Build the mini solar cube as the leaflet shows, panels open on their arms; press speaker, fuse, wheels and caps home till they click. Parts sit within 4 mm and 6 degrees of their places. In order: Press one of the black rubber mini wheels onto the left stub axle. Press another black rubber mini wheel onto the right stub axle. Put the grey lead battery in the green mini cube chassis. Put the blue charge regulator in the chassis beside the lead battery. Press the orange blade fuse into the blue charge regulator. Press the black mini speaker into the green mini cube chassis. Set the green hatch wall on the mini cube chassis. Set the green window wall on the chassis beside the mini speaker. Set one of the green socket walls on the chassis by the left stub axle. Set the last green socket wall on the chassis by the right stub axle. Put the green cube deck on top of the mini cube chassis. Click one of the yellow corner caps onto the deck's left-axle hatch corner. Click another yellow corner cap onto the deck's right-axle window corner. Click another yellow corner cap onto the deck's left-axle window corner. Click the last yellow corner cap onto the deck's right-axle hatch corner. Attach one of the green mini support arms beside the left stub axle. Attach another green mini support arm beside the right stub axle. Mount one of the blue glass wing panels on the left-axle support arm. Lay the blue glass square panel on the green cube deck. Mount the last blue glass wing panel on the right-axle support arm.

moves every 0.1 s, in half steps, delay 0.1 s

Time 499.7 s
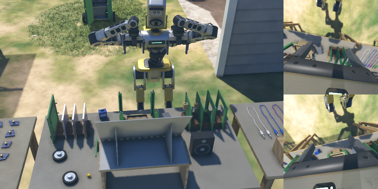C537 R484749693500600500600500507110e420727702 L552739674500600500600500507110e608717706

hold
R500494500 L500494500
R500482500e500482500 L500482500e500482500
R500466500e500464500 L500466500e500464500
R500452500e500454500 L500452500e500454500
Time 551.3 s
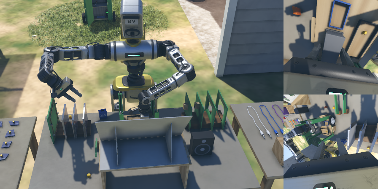C537 R411752574563577512425564485038e364721637 L500813584499600500490500599060e562735614

hold
R501506509501500502539 L499488503
R502516525503498508500 L499466503
R507528542503496515500 L498436501500498500500
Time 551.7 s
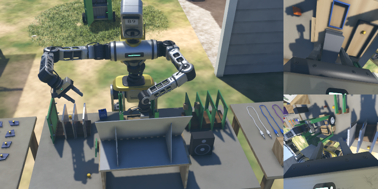C537 R411753575562577513424563486067e364721638 L500811584499600500490500599057e562735614

R516540555505494521500 L497412499498496501500e507446507
R525550565507494524500 L496394501498488504500
R534560574506492527500 L496382501497478507500
R540568577506492530500 L504380502494470509500
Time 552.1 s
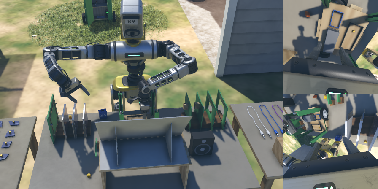C537 R415762588548586518415551484077e361723643 L499791584497600499483501599057e564724616

R545570576509492530500 L518386505493464512500
R544574572509492530500 L538398506495460513500
R542578568508492529500e511490478 L559416505496456515500
R539582568508492529500 L578436505494456516500
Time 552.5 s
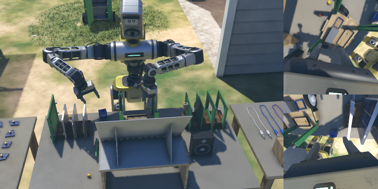C537 R424778604526593526407531481077e361725643 L505768585489599492456503590057e572713623

R535582568506492530500 L592456507495456518500
R528584563506492527500 L602472511498458518500e587508578
R521582556506494523500e533518446 L604482511500460517500
R513574547504494519500 L607486512500460517500
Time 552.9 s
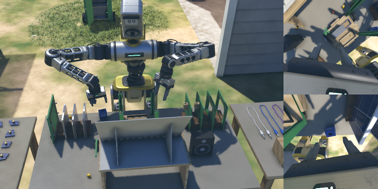C537 R431797618504595531404511476077e367723633 L525759587480597484430497571057e591713638

R508562536503496515500 L610486509500462517500
R504546527502498511500 L613486505501462519500
R501534519501498509500 L613486505502460521500
R500522510e507514488 L607486504502462521500
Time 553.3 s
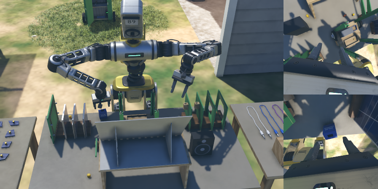C537 R433809626493594533403502474077e373727624 L550756589472593476413486547057e605720656

R501508504e499510498 L599488503503464522500
Re497502502 L587490499504468519500
L570492496504472517500
L550494495503478512500
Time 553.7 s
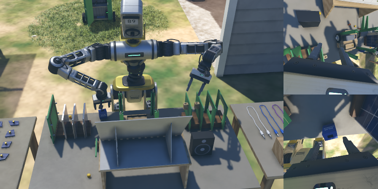C537 R433811627491594533404500474077e374729623 L570753589464588470407471523057e611726670

L534498496501486509500
L521498498501492504500
L511498498
L504500499
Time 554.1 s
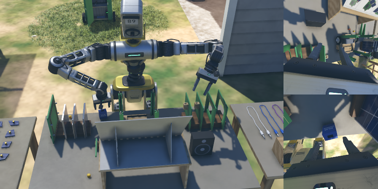C537 R433811627491594533404500474077e374729623 L577752589462587467407465514057e612727674

L502500499500500500500
hold
hold
hold
R498518501500494500500
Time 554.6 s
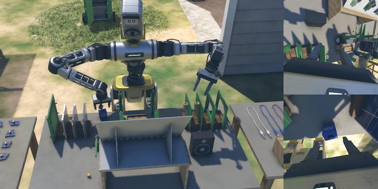C537 R433811627491594533404500474077e374729623 L577752589462587467407465514057e612727674

R498536504500490500500e506526491
R496546505e505540494
R497550502498498501500e504534492 L500500500
R497544499e508528494
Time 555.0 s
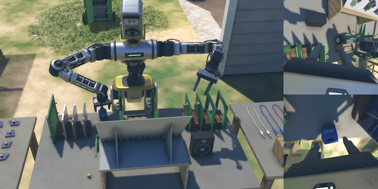C537 R432817627489594533405500469077e375734622 L577752589462587467407465514057e612727674

R500532500500500500500e505516494
R500516500
hold
hold
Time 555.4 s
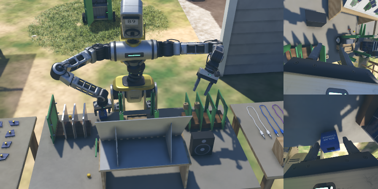C537 R432824627489594533405500469077e376738620 L577752589462587468407465514057e612728674

R500500500500500500460
hold
hold
hold
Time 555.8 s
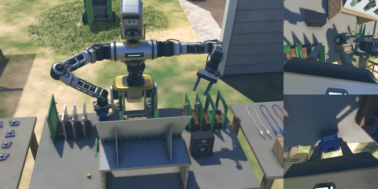C537 R432824627489594532405500469052e376738620 L577752589462587467407465514057e612728674

hold
hold
R502476499500498500500
R502450496499496498500
R505430489498486494500
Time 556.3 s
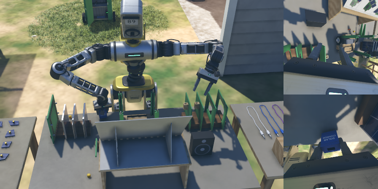C537 R432821627489594532405500468050e376737620 L577752589462587467407465514057e612728674

R506422484499474491500
R506416477497464488500
R507416471494456485500
R507416471493452486500
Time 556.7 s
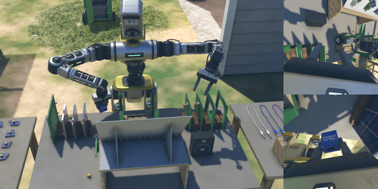C537 R433804623490596527415506448050e373730624 L577752589462587467407465514057e612728674

R507414471493450486500e495462513
R507416468494448487500e501460509
R510420464494448487500
R517424462492446488500
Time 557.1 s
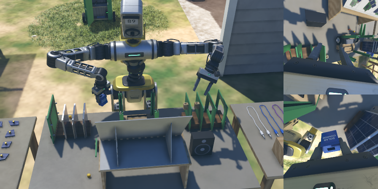C537 R435787617492598519437510423050e371722627 L577752589462587467407465514057e612727674

R523428460490446490500
R532438459492446491500
R539448459492444491500
R548458457491444494500
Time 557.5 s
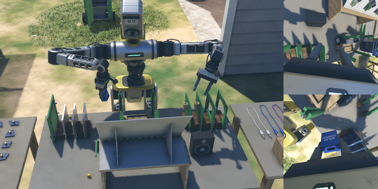C537 R441770607494599509479508403050e375716625 L577752589462587467407465514057e612727674

R554466456489444495500e545478467
R562476456489444495500e550478466
R566484455488444496500
R565492453489444498500
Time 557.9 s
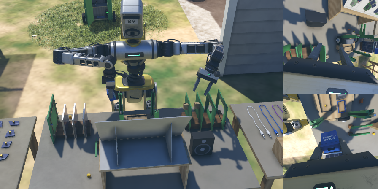C537 R453764598496600499521500402050e384712618 L577752589462587467407465514057e612727674

R563498454490444500500
R561508458488444501500
R555518463487444502500
R546530468485444503500
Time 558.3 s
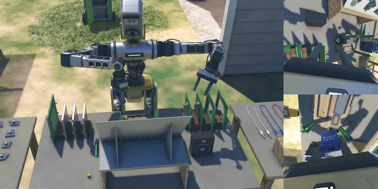C537 R467764588498599490560493420050e397712610 L577752589462587467407465514057e612727674

R540540473486442505500e528514484
R530554480487442506500e524518486
R520564484487444509500
R515572490487446509500
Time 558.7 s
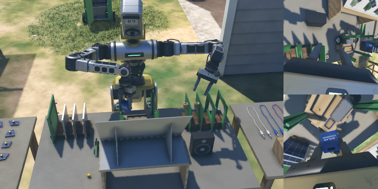C537 R475774583500598479588490453050e403715606 L577752589462587467407465514057e612727674

R512576492487448509500
R510580493488450511500
R509580496488452511500
R508574497490462510500
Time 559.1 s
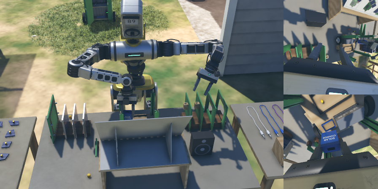C537 R477791581502596471600495491050e406723604 L577752589462587467407465514057e612727674

R503564498493472507500
R502550499495484503500
R500536500497494502500
R500520500
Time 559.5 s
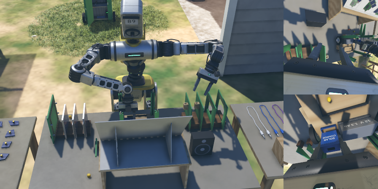C537 R478804581504594466599500510050e408729602 L577752589462587467407465514057e612727674

R500508500500500500500
R500504500
hold
hold
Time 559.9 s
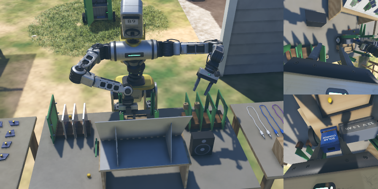C537 R478807580503594466599500510050e408731602 L577752589462587467407465514057e612727674

hold
R501500502500498500500
R501504502499498498500
R501506502
R500508500
R500512500
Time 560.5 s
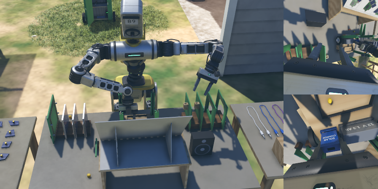C537 R478807581504594466599499511050e408732602 L577752589462587467407465514057e612727674

R498514501
R498514501
R500514500
R500508500
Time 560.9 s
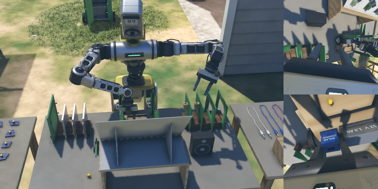C537 R478810581504594465599499511050e408733602 L577752589462587467407465514057e612727674

hold
hold
R500504500502500499514
R500504500502500499512
hold
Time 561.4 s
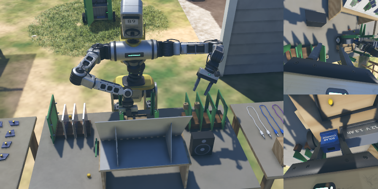C537 R478811581504594466599499511058e408734602 L577752589462587467407465514057e612727674

hold
R500488500
R503464501e501472502
R500442500499502498500
